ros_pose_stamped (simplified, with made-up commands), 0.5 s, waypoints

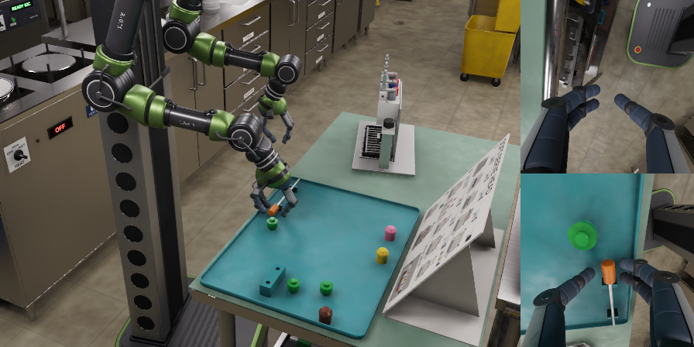R 328 -190 926, -1 18 -98, -98 21 4, 34, tips 0 -26 145, 12 25 147, -12 25 147. L 249 227 911, 19 1 -98, -98 -4 -19, 20, tips 0 19 145, 12 -18 147, -12 -18 147. Base. Camera 594 -1400 1772, -21 83 -51, 97 24 0
right_pose: {position: {x: 0.3283, y: -0.1901, z: 0.9257}, orientation: {x: -0.625, y: 0.775, z: 0.071, w: 0.052}}
right_gripper: {position: 0.0341}
right_thumb: {thumb_x: 0.0000, thumb_y: -0.0262, thumb_z: 0.1454}
right_index: {index_x: 0.0115, index_y: 0.0251, index_z: 0.1468}
right_middle: {middle_x: -0.0115, middle_y: 0.0249, middle_z: 0.1465}
left_pose: {position: {x: 0.2488, y: 0.2269, z: 0.9105}, orientation: {x: -0.718, y: 0.689, z: -0.067, w: 0.071}}
left_gripper: {position: 0.0203}
left_thumb: {thumb_x: 0.0000, thumb_y: 0.0190, thumb_z: 0.1453}
left_index: {index_x: 0.0115, index_y: -0.0184, index_z: 0.1470}
left_middle: {middle_x: -0.0115, middle_y: -0.0184, middle_z: 0.1470}
base: {forward: 0.0000, left: 0.0000, turn_left: 0.000}

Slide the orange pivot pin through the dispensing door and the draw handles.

right_pose: {position: {x: 0.3271, y: -0.1895, z: 0.9255}, orientation: {x: -0.631, y: 0.771, z: 0.075, w: 0.050}}
right_gripper: {position: 0.0203}
right_thumb: {thumb_x: 0.0000, thumb_y: -0.0184, thumb_z: 0.1453}
right_index: {index_x: 0.0115, index_y: 0.0161, index_z: 0.1468}
right_middle: {middle_x: -0.0115, middle_y: 0.0173, middle_z: 0.1465}
left_pose: {position: {x: 0.2489, y: 0.2269, z: 0.9105}, orientation: {x: -0.717, y: 0.691, z: -0.069, w: 0.070}}
left_gripper: {position: 0.0208}
left_thumb: {thumb_x: 0.0000, thumb_y: 0.0192, thumb_z: 0.1453}
left_index: {index_x: 0.0115, index_y: -0.0183, index_z: 0.1470}
left_middle: {middle_x: -0.0115, middle_y: -0.0183, middle_z: 0.1470}
base: {forward: 0.0000, left: -0.0007, turn_left: -0.001}
